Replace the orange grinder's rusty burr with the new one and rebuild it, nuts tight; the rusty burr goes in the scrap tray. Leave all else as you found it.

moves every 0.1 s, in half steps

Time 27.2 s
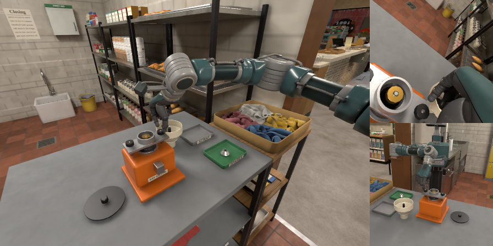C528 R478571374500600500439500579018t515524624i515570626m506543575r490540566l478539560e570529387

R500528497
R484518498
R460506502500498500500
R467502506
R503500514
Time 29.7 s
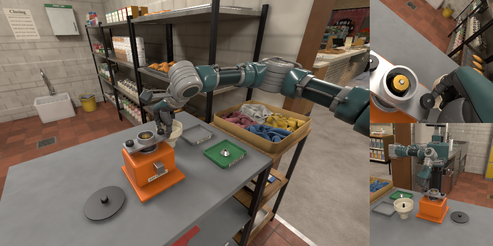C528 R480575371500600501439500579022t514524624i513577626m506543575r490540566l478539560e572531388

R458500482
R454498522i502491499
R475498546i500496500
R510500540i500499500e518500513
R533500529e536496524
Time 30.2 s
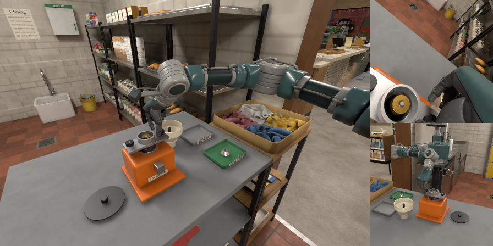C528 R474574375500600500438500578021t522521625i515570625m506543575r490540566l478539560e568531386

R539500532t495502499i500501500
R544500514t491505499
R549500476t491510498
R528500448t497505499
R493498455t501501500
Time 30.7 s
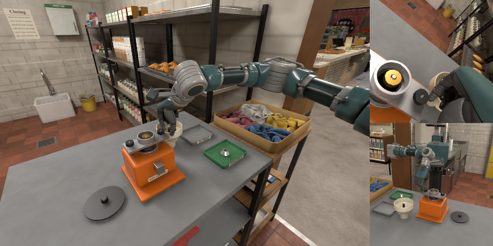C528 R484575373500600500438500579018t513525624i515571625m506543575r490540566l478539560e575531390

R468498464
R463500464t502499501
R458500482t501499500i502493499
R453498523i501490499e475498482
R475498546i500496500
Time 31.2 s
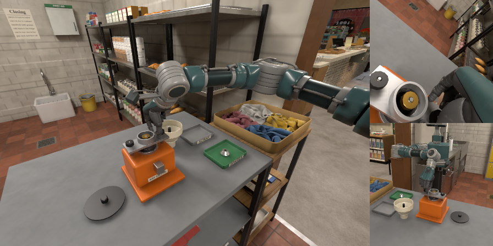C528 R472574372501600500438500579018t515523624i515569625m506543575r490540566l478539560e566531384

R512498538i499500500
R533500529i500501500
R537500533t495502500i500501500
R529500530t490505499
R515502522t490510499
